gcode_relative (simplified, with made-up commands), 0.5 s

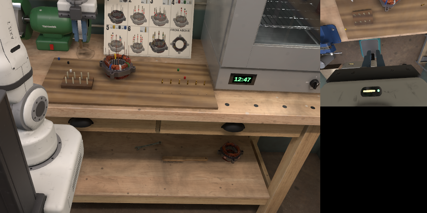R 384 -95 284, -1 -1 -100, 1 -100 1, 14. Base. Camera -548 -306 767, 77 -6 -63, -1 -100 7

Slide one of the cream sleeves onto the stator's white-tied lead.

G91 G1 X87.3 Y54.8 Z-3.0
